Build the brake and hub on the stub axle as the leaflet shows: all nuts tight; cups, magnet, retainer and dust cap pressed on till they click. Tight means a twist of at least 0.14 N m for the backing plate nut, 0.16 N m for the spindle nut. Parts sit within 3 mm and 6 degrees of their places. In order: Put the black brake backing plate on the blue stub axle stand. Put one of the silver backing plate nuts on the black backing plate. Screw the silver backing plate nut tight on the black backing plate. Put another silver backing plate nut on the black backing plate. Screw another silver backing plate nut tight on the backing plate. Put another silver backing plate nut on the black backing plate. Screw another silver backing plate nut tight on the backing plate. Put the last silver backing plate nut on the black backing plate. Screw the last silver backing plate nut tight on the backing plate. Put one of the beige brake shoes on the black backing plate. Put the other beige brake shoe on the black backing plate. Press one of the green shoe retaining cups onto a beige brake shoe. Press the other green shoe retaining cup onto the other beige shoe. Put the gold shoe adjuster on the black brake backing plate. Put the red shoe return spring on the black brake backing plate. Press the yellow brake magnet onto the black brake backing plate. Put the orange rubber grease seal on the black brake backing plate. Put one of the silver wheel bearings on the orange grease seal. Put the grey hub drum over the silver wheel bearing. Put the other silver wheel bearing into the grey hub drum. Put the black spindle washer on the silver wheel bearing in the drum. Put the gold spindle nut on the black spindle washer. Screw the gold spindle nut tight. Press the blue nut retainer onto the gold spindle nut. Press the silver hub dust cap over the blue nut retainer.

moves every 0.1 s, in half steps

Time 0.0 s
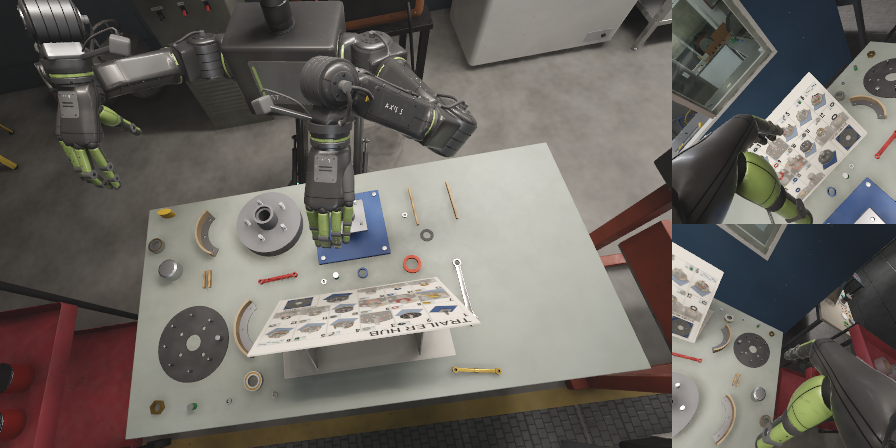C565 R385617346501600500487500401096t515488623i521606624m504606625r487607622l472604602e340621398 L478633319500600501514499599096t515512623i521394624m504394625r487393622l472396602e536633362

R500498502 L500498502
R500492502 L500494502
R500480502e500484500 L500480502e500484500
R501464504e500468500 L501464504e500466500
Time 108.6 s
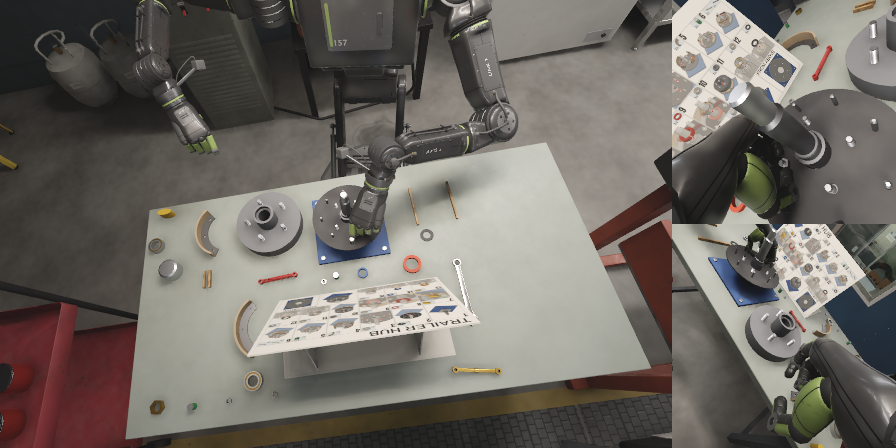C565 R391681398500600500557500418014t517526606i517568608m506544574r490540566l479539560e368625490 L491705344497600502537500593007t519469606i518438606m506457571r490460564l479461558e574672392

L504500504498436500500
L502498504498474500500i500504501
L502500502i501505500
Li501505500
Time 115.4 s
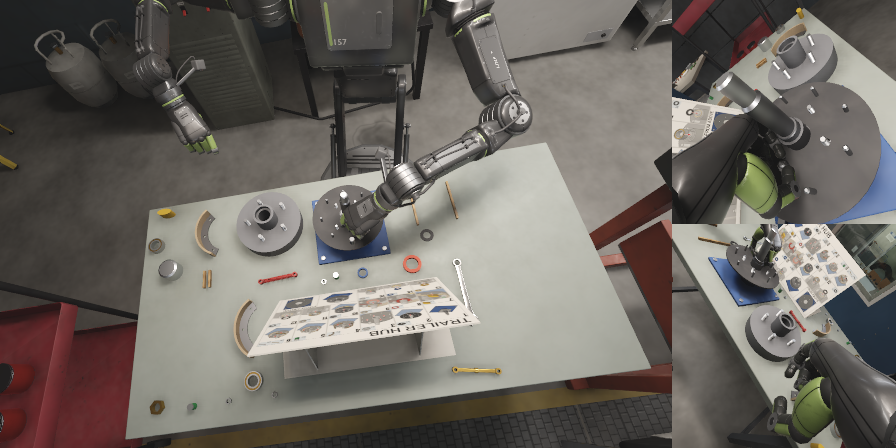C565 R391681398500600500557500418014t517526606i517568608m506544574r490540566l479539560e368624490 L490705344500600503596500528006t521469606i519439607m506457570r490459563l479461557e578662387

Lt498501499
Lt499500499
L502498502500494502500
L502498502500466502500t499500499
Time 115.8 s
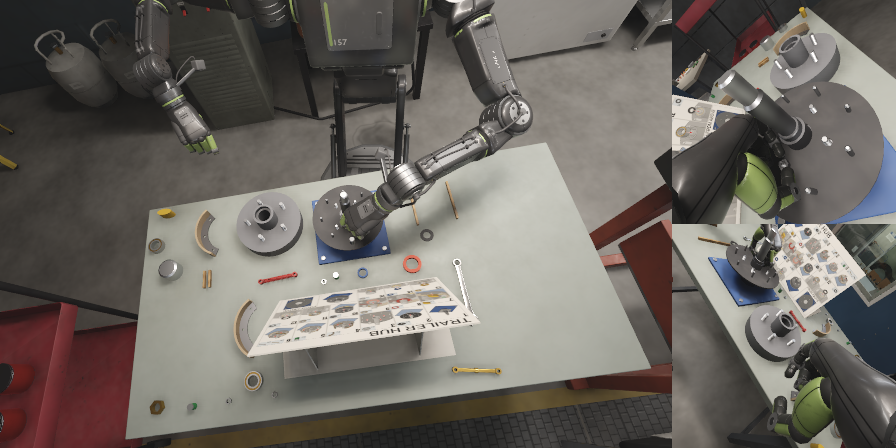C565 R391681398500600500557500418014t517526606i517568608m506544574r490540566l479539560e368624490 L490705344499600503595500532007t520469606i519438607m506457571r490459563l478461557e578663388

L504498502498438500500
L504498504498428500500
L504498502500432502500t498501501i500503501m500500503r500500503l501500503
L502496502500458502500
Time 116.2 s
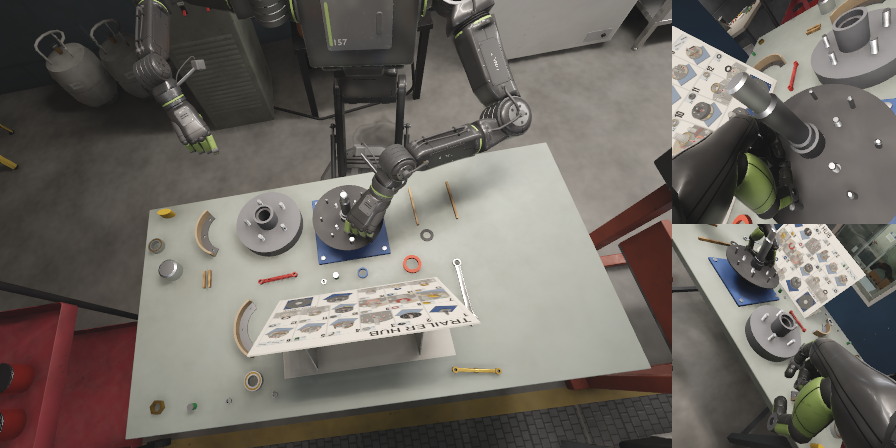C565 R391681398500600500557500418014t517526606i517568608m506544574r490540566l479539560e368624490 L491705344497600502569501573006t517469605i519440607m506457572r490460564l479461558e579666390

Li500504501r500500503
Li500504500
Lt501501501i500505500
Li501505500
Lt501496499i501504498r500500499l500500499
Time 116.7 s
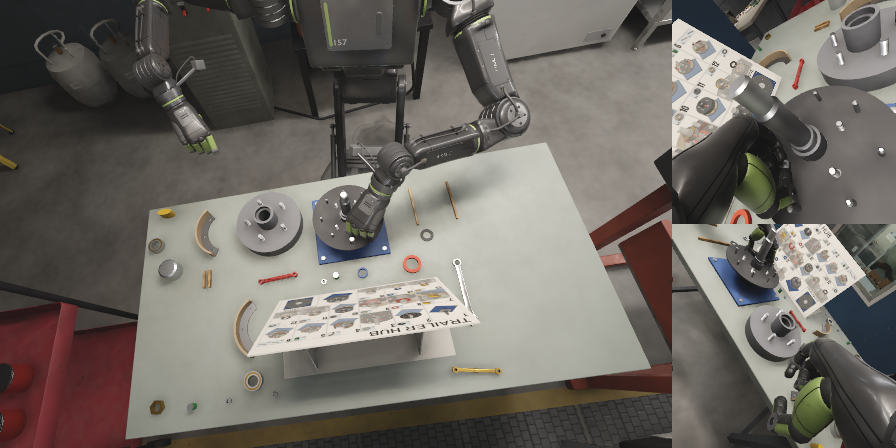C565 R391681398500600500557500418014t517526606i517568608m506544574r490540566l479539560e368624490 L491705344497600502567501574004t517469606i519444609m506457574r490460566l479461560e579667390

Lt502487494i503512492m500500498r500500497l500500498
Lt503479488i504519485m500500497l500500497
Lt503478486i505521483m500500497r500500497
L500502502500506500500t503476485i506524482m500500497r500500497l501500497
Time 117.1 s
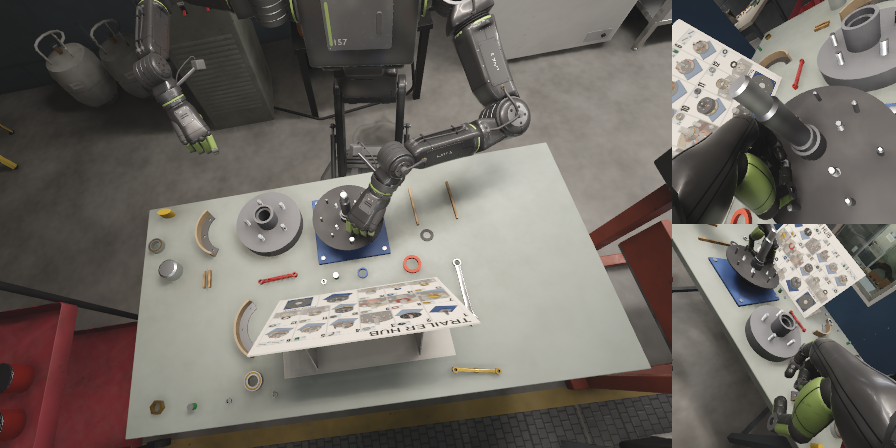C565 R391681398500600500557500418014t517526606i517568608m506544574r490540566l479539560e368624490 L491705344497600502567501574002t517467607i518443609m506457571r490460563l479461557e579667390

L500502502500526500500m500500497r500500497
L498502502500546498500m500500497r500500497l501499498
L498504502500556498500t503476484i506524481m500500497r500500497l500500498
L498504504502556500500
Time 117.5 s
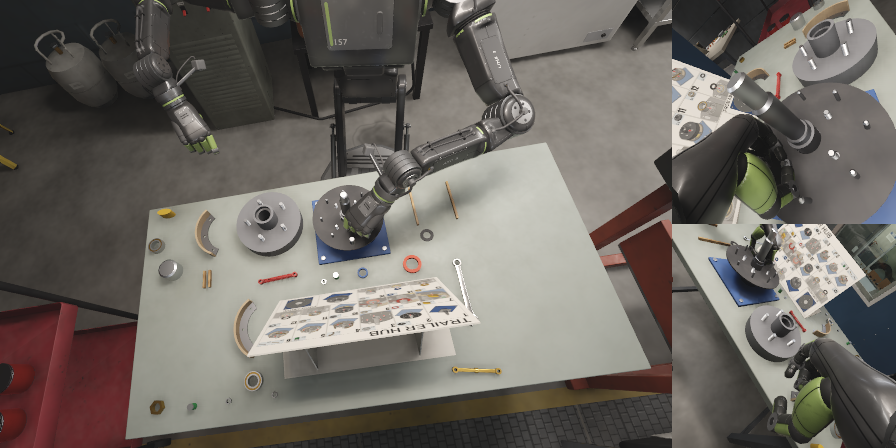C565 R391681398500600500557500418014t517526606i517568608m506544574r490540566l479539560e368624490 L491704344499600502587500549002t521467607i518443609m507457567r490460559l479460554e580664389

L498504504502548500500t500476483m500500497r500499497l500500498
L499504506500534500500
L499504506500518500500
Lt498482489i504518487m500499499
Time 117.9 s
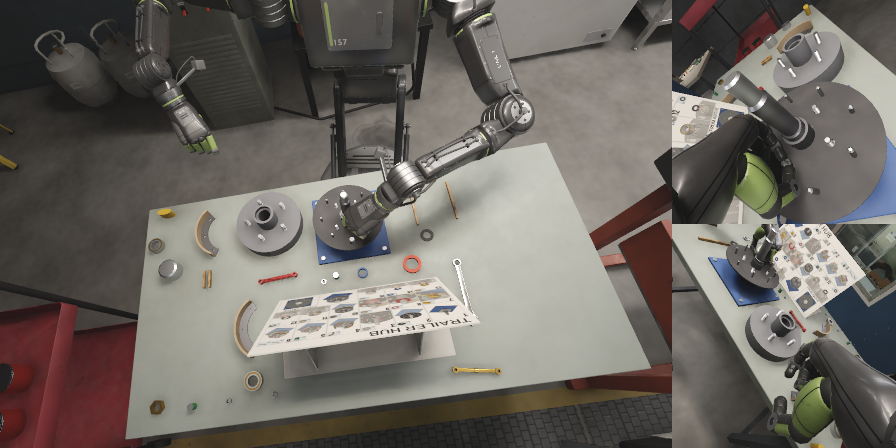C565 R391681398500600500557500418014t517526606i517568608m506544574r490540566l479539560e368624490 L491704343499600502595500531002t522467607i518443609m507457564r491459557l479460552e578662387

L499502506t499494497i501506497m500500501
L499500506t500502500i500499500r500500501
Lt500504500i499497500
Lt500506500i499493500l500500501
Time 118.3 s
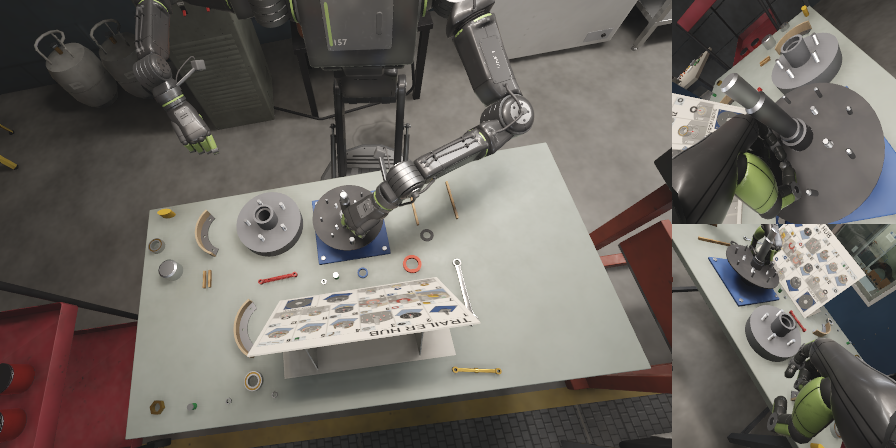C565 R391681398500600500557500418014t517526606i517568608m506544574r490540566l479539560e368624490 L490705344499600503595500531006t521470607i518441609m507457565r491459558l479460552e578662387

L502500502500504500500t498506500i499492499m500500504r500501504l500501502
L502500502500506502500t497500500i499495499m500500506l500501505
Lt497497499i500498499m500500506
L502498502500502500500m500500505r499500502l500500502
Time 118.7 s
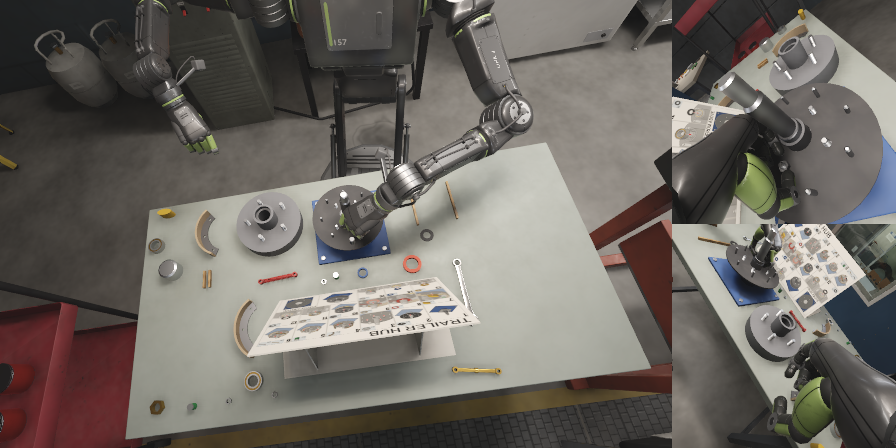C565 R391681398500600500557500418014t517526606i517568608m506544574r490540566l479539560e368624490 L490705344499600503596500528011t518471607i517435608m507457571r491460562l479461557e578662387

Lr499500502l500500502
Lr500500502
Li500501500r500500502
Lr500500503l501500502
Lt500497499i501503499r500500501l501500500
Lt500499500i500501500r500500502l500500501
L502496502
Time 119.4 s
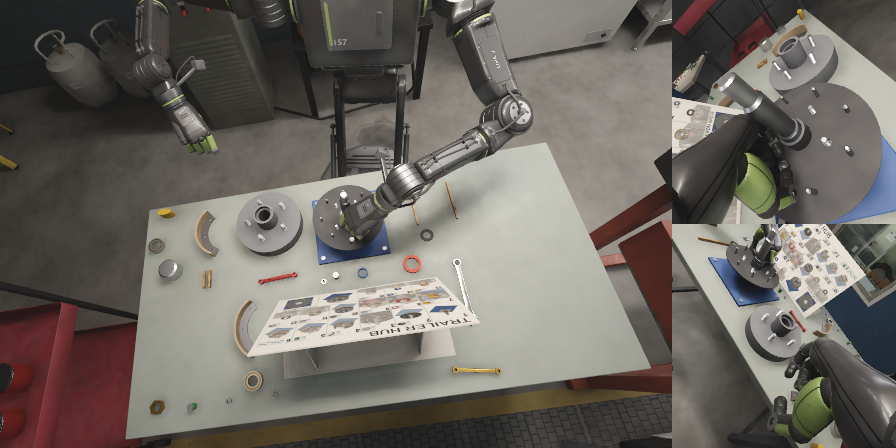C565 R391681398500600500557500418014t517526606i517568608m506544574r490540566l479539560e368624490 L490705344499600503596500528008t518469606i518437607m507457574r490460565l479461559e578662387

L502490502
L502480502
L502470502
L502466502
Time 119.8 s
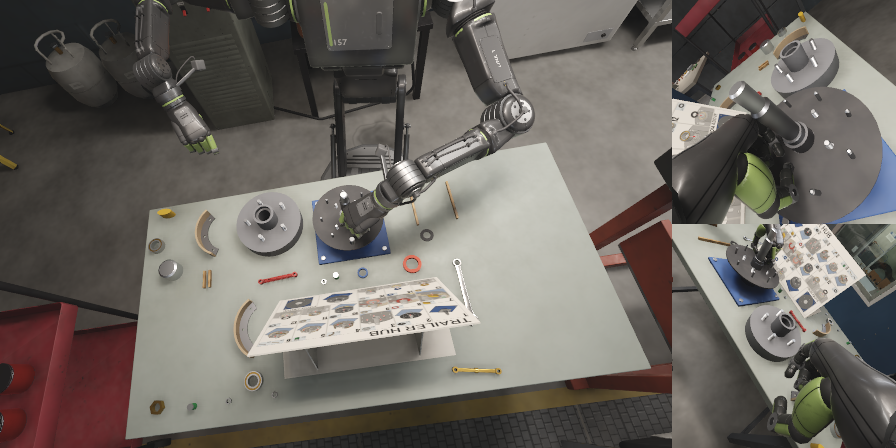C565 R391681398500600500557500418014t517526606i517568608m506544574r490540566l479539560e368624490 L490701344499600503596500528008t518470606i518437608m507457574r490460566l478461560e578660387

L502462500e503476490
L504448502e503470488
L508430503
L521410508498494500500
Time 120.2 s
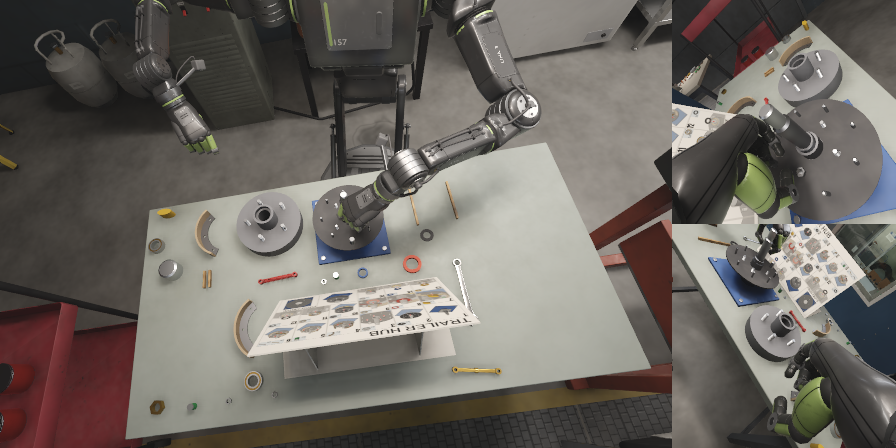C565 R391681398500600500557500418014t517526606i517568608m506544574r490540566l479539560e368624490 L491691344499600503596500528008t518470606i518437608m507457574r490460566l478461560e579655384

L540400516498488500500
L571420527500484500500
L596452535500484500500
L610478538500486500500
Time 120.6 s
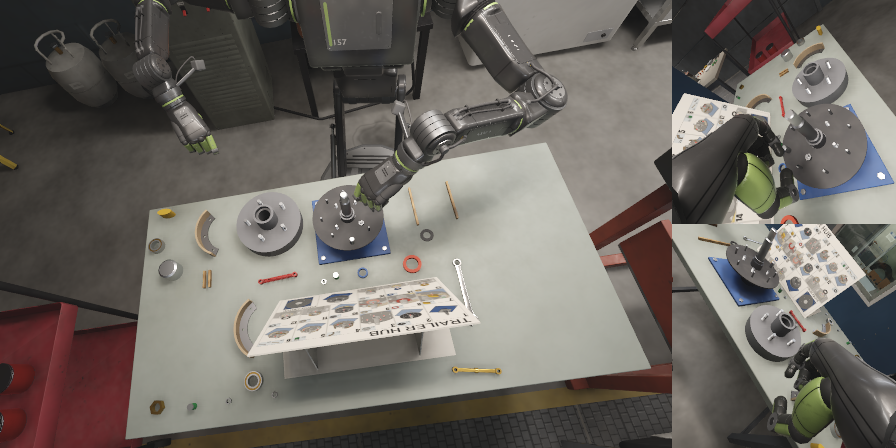C565 R391681398500600500557500418014t517526606i517568608m506544574r490540566l479539560e368624490 L504674349499600501593500538008t518470606i518437608m507457574r490460566l478461560e592648389

L614494539500486500500
L616500541500484500500
L614502541500484498500
L614500541502486498500e587462596
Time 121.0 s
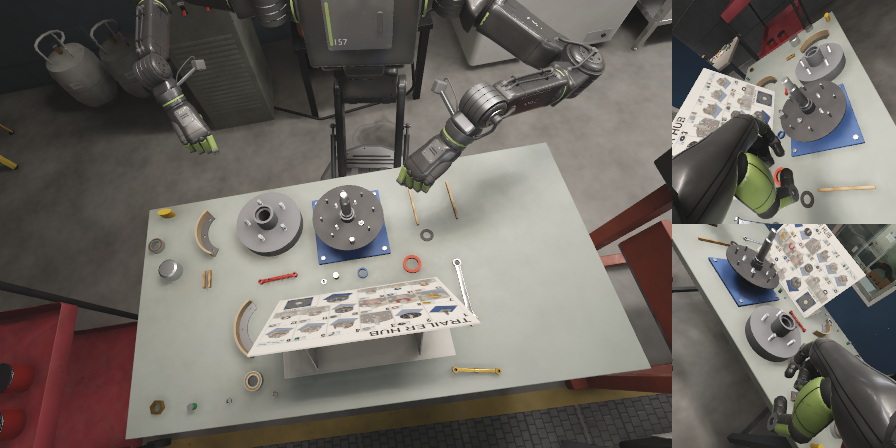C565 R391681398500600500557500418014t517526606i517568608m506544574r490540566l479539560e368624490 L528673358499600500588501548008t518470606i518437608m507457574r490460566l478461560e613645406

L614500541502486500500
L614500541500486500500
L612500542500486498500
L612500542500486498500
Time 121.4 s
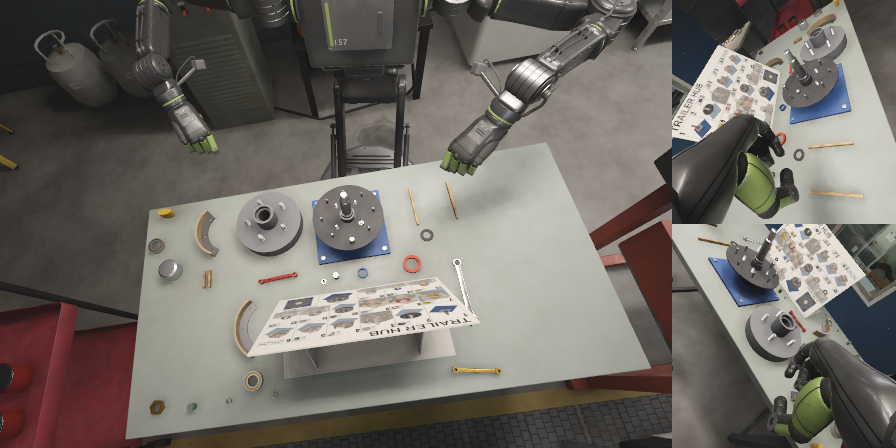C565 R391681398500600500557500418014t517526606i517568608m506544574r490540566l479539560e368624490 L552674367499600500582500557008t518470606i518437608m507457574r490460566l478461560e627633431

L612498540500486500500
L612498540500486500500
L610502538500484500500
L604512536502486500500
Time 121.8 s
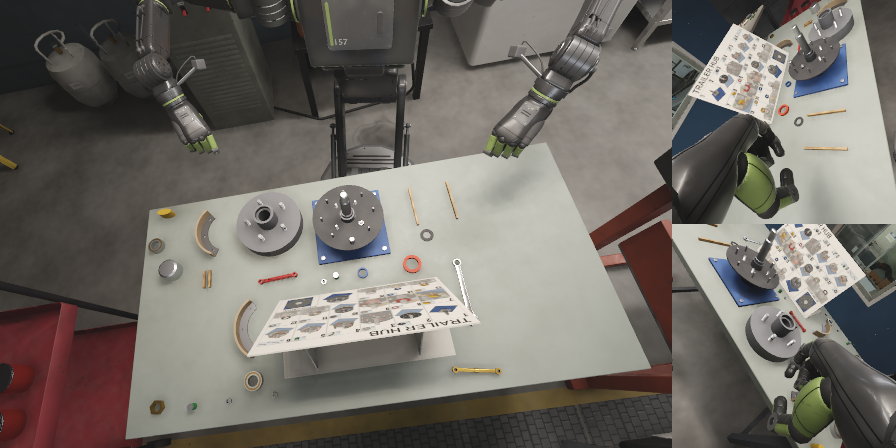C565 R391681398500600500557500418014t517526606i517568608m506544574r490540566l479539560e368624490 L577674376499600499575501566008t518470606i518437608m507457574r490460566l478461560e630615457

L589520532502488500500e490468565
L560532520
L533536509
L512526503
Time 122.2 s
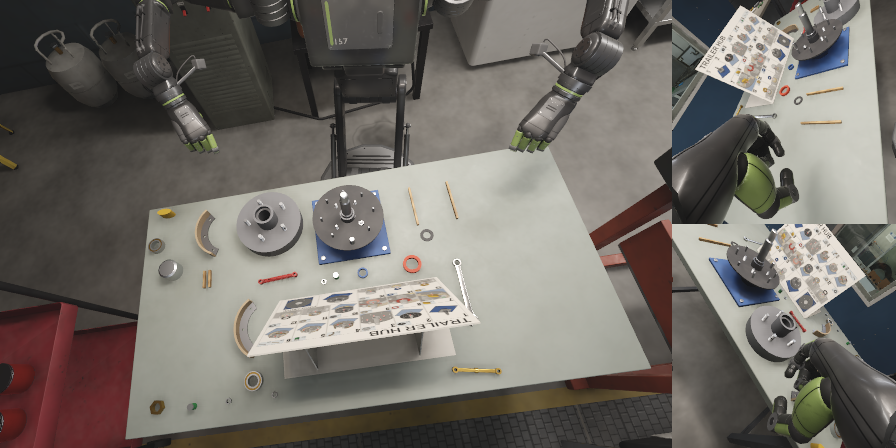C565 R391681398500600500557500418014t517526606i517568608m506544574r490540566l479539560e368624490 L590680381499600500571501571008t518470606i518437608m507457574r490460566l478461560e629611465

L504508500500500498500
hold
hold
hold
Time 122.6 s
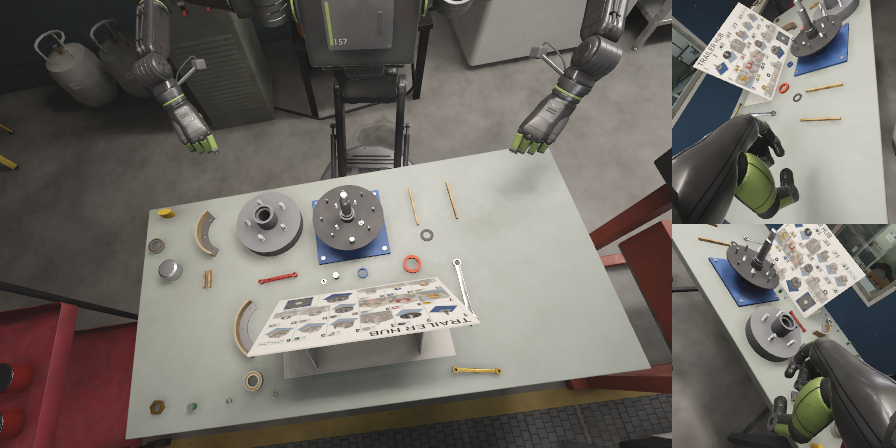C565 R391681398500600500557500418014t517526606i517568608m506544574r490540566l479539560e368624490 L591681381500600500571500571008t518470606i518437608m507457574r490460566l478461560e629611465

hold
L498500498
L498500496
hold
hold
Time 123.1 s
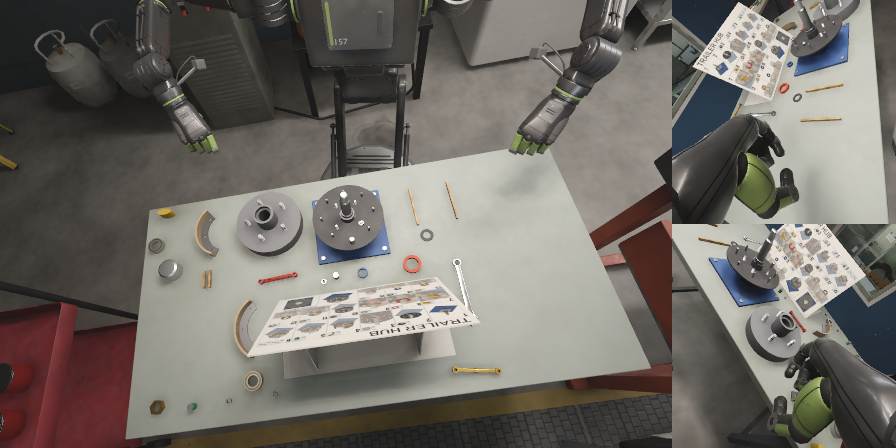C565 R391681398500600500557500418014t517526606i517568608m506544574r490540566l479539560e368624490 L591681381500600500571500571008t518470606i518437608m507457574r490460566l478461560e629611465

hold
B502498501
B508492505
B517484509
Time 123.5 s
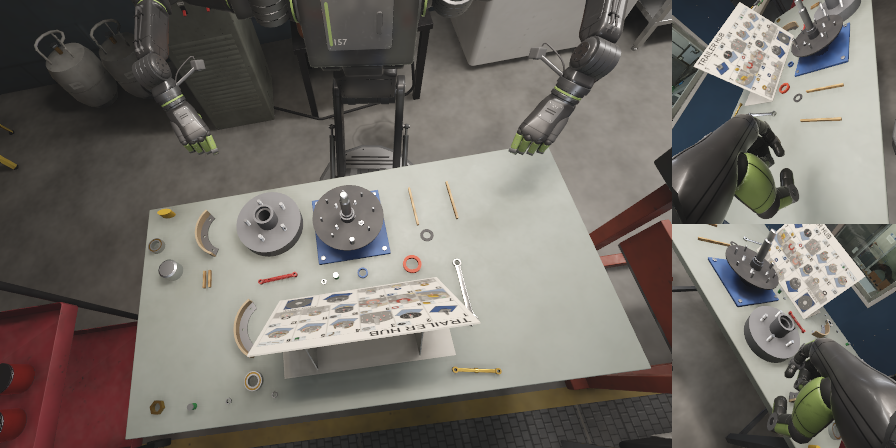C565 R391680396499600499557500418014t517526606i517568608m506544574r490540566l479539560e366624488 L590681381499600499570501571008t518470606i518437608m507457574r490460566l478461560e627611464

B526477514
B534470518
B540465521
B545460523
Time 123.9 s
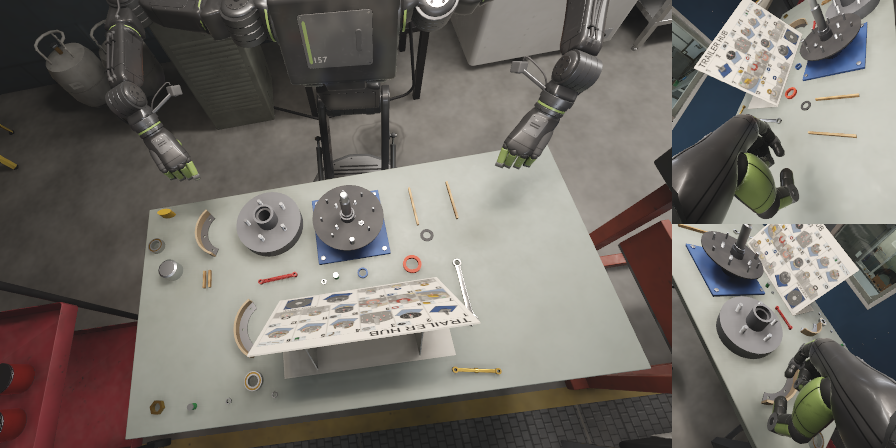C565 R379681375500600500562500421014t517526606i517568608m506544574r490540566l479539560e352624468 L579681371500600500566500575008t518470606i518437608m507457574r490460566l478461560e614612458

B547458525
L500498500 B549457527
B550456527
B548457526
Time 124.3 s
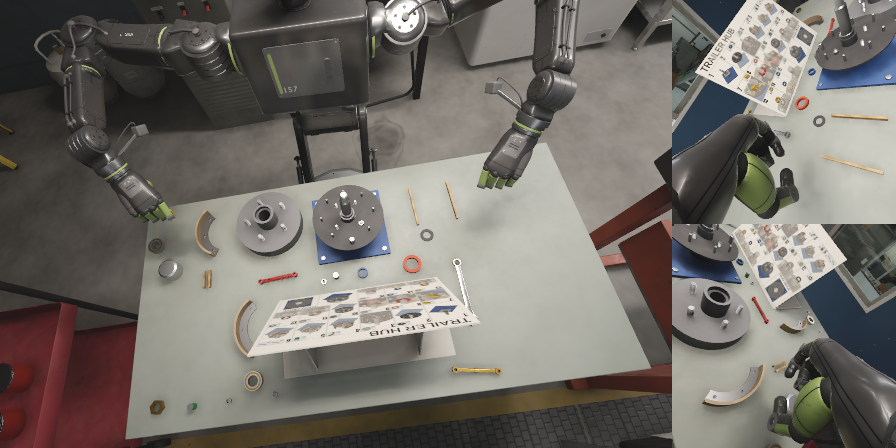C565 R367681346500600500568500427014t517526606i517568608m506544574r490540566l479539560e332624437 L566681358500600500560500580008t518470606i518437608m507457574r490460566l478461560e594611448

B545460524
B540465521
B534470518
B527475515
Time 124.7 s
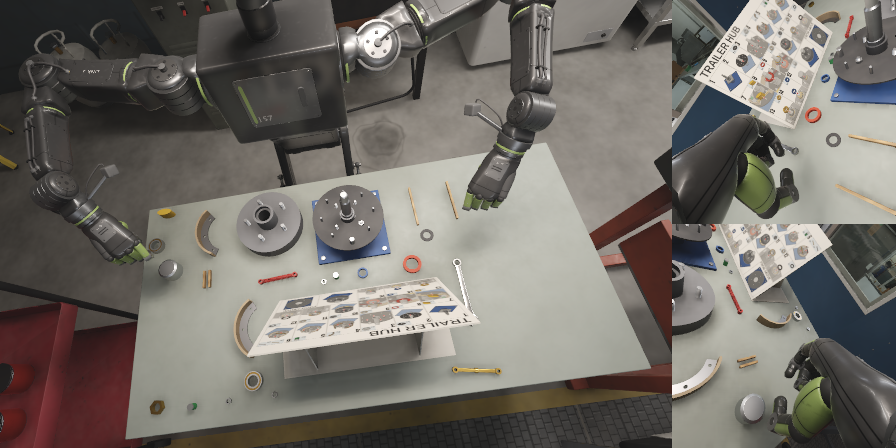C565 R358682322500600500572500431014t517526606i517568608m506544574r490540566l479539560e318624410 L557681346500600500555500584008t518470606i518437608m507457574r490460566l478461560e579611438

B519482510
B511490506
hold
hold
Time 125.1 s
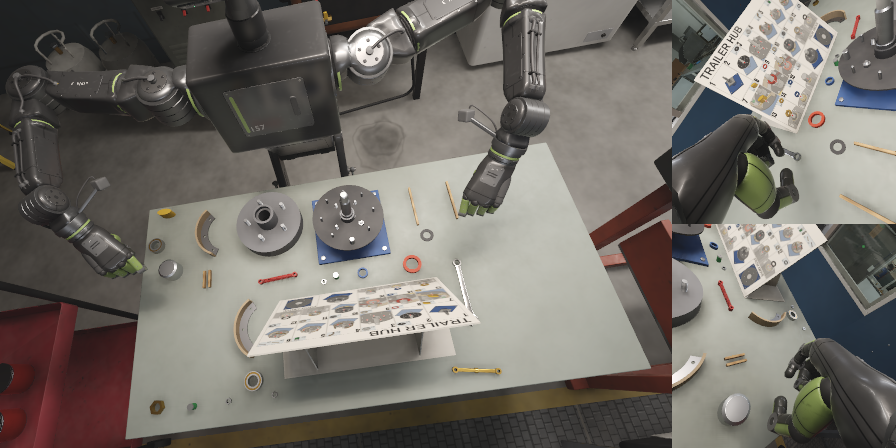C565 R356681316500600500573500432014t517526606i517568608m506544574r490540566l479539560e313624401 L555681343500600500554500584008t518470606i518437608m507457574r490460566l478461560e573611435

hold
hold
hold
hold
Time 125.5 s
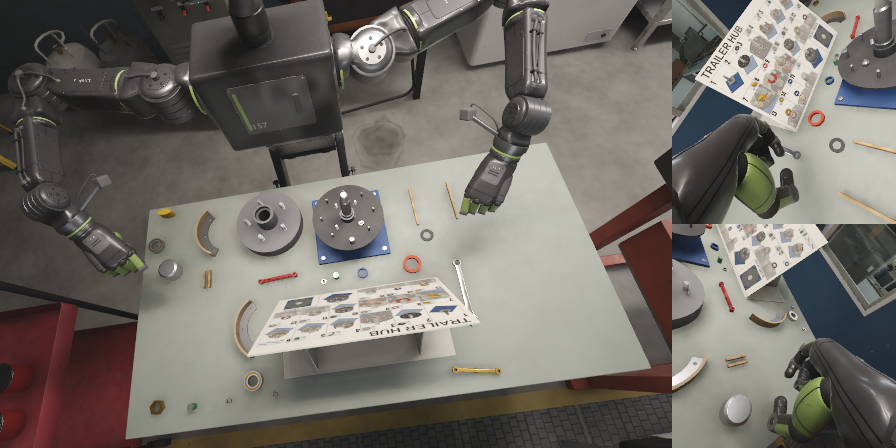C565 R357681317500600500573500432014t517526606i517568608m506544574r490540566l479539560e314624402 L555681344500600500554500584008t518470606i518437608m507457574r490460566l478461560e574611434

R511492477500502500500t500501500
R530486455500506500500
R548504427500518498500
R558526409500530498500
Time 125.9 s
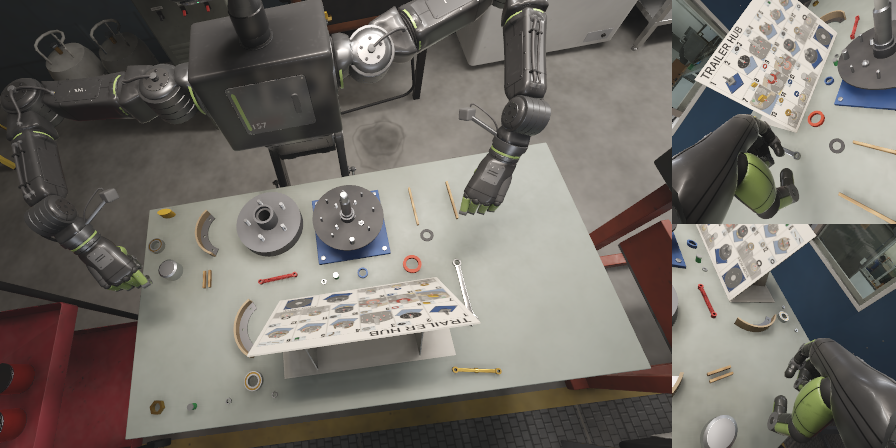C565 R364682305500600500567500425013t517527606i517568608m506544574r490540566l479539560e313625391 L555681344500600500554500584008t518470606i518437608m507457574r490460566l478461560e574611434

R563538401500534498500
R563540401500536498500
R563542403500536498500
R563540405498536498500
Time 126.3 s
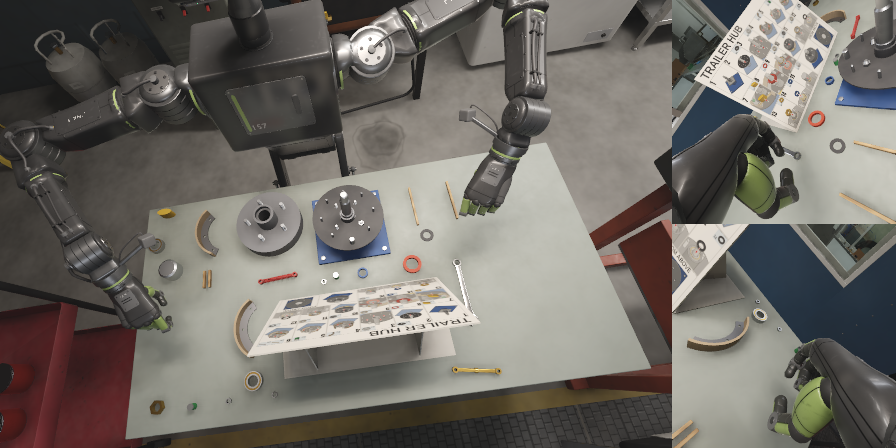C565 R378691284501600502545501411013t517527606i517568608m506544574r490540566l479539560e317630366 L555681344500600500554500584008t518470606i518437608m507457574r490460566l478461560e574611434

R563542405498536498500e549526389
R563542405498538500500e560526391
R563540403498538500500e572532394
R561542403500536500500e581534402
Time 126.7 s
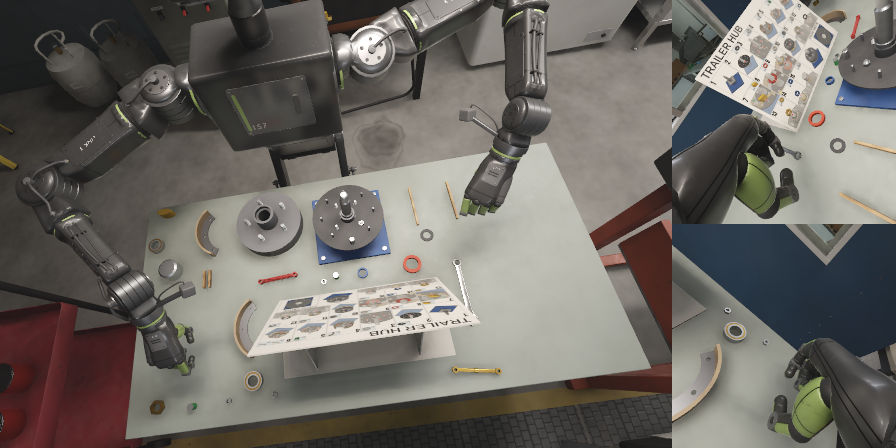C565 R392700263502600501519501402013t517527606i517568608m506544574r490540566l479539560e330636343 L555681344500600500554500584008t518470606i518437608m507457574r490460566l478461560e574611434

R559544403500536500500e593534407
R559542405498538500500
R555544414498536500500
R548546426498530500500
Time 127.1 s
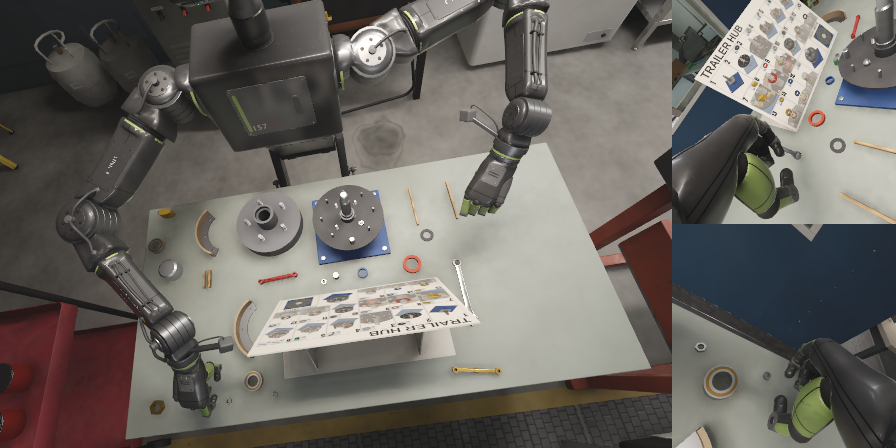C565 R405709244503600501493501400013t517527606i517568608m506544574r490540566l479539560e351643325 L555681344500600500554500584008t518470606i518437608m507457574r490460566l478461560e574611434

R533544446498518500500
R518542468
R504524486
hold
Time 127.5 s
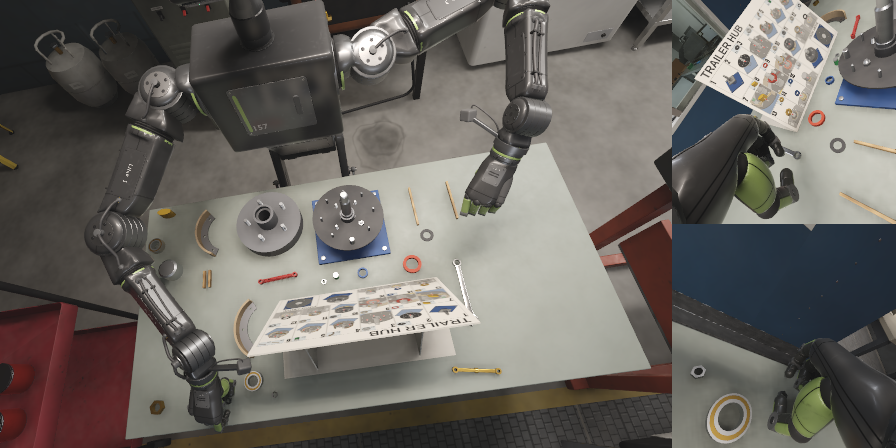C565 R409716237503600500488501401013t517527606i517568608m506544574r490540566l479539560e364649321 L555681344500600500554500584008t518470606i518437608m507457574r490460566l478461560e573611435

R496498501
hold
hold
hold
R496498501
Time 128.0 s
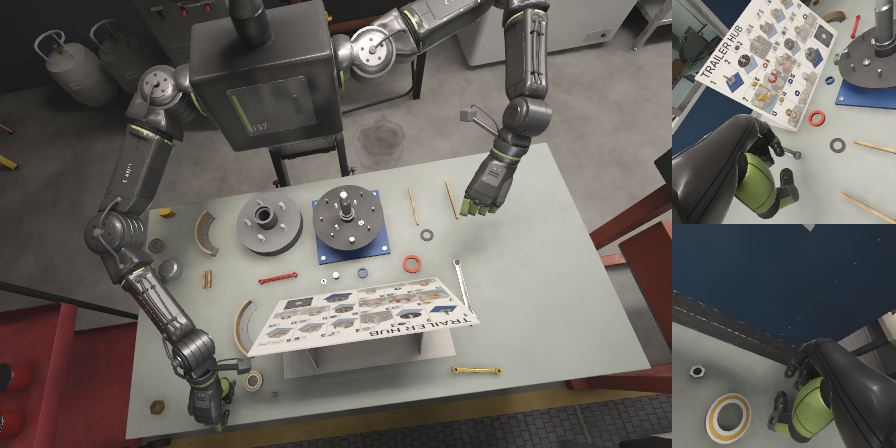C565 R409716237503600500488500401013t517527606i517568608m506544574r490540566l479539560e364649321 L555681344500600500554500584008t518470606i518437608m507457574r490460566l478461560e574611435

R494500501
hold
hold
hold
R484470502
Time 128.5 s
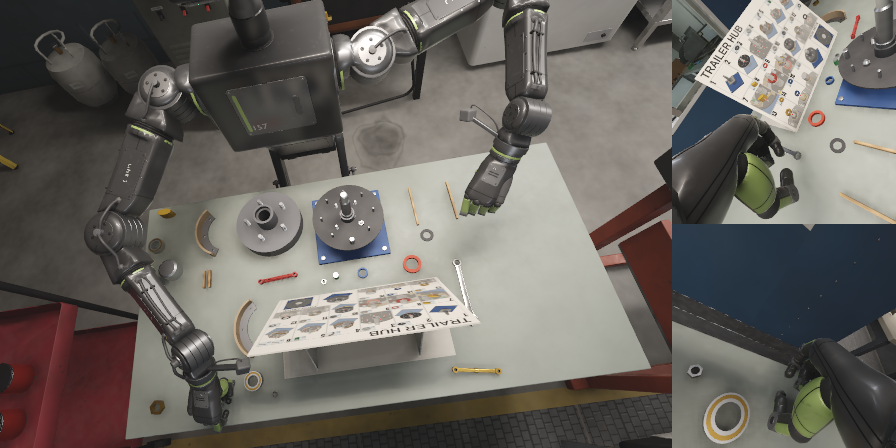C565 R408717237503600500488500401013t517527606i517568608m506544574r490540566l479539560e364649321 L555681344500600500554500584008t518470606i518437608m507457574r490460566l478461560e574611435

R465444506e467468504
R438426510e446460515
R418424514e434458528
R410428513
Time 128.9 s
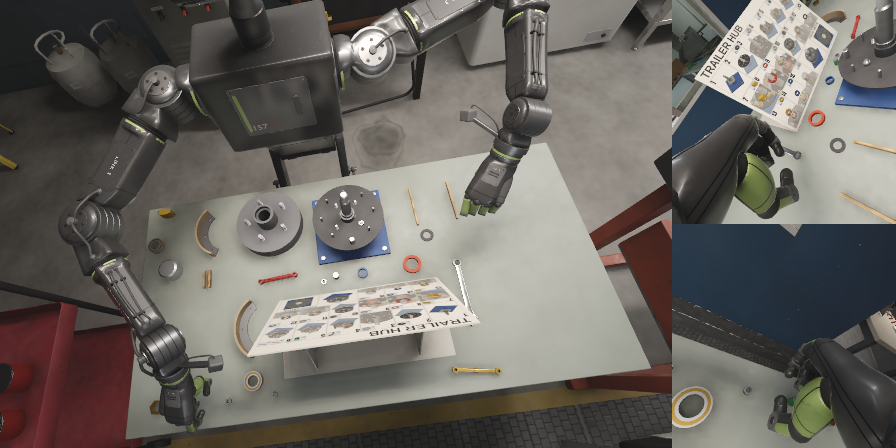C565 R397703238503600500488500401013t517527606i517568608m506544574r490540566l479539560e352641324 L555681344500600500554500584008t518470606i518437608m507457574r490460566l478461560e573611435

R414442513
R432470511
R453492508
R475502505
